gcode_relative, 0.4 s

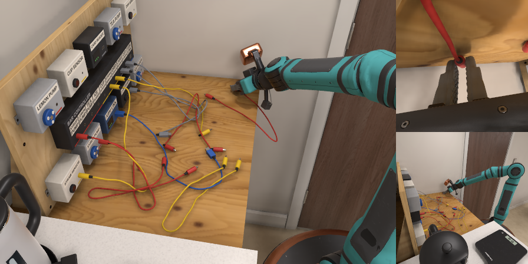R 232 -620 23, 41 -69 -60, 87 50 1, 12. Camera 555 428 738, -13 -75 -65, -98 18 -1

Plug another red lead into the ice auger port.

G91 G1 X21.7 Y-9.5 Z26.6 A-0.2 B0.2 C9.9 S0.5
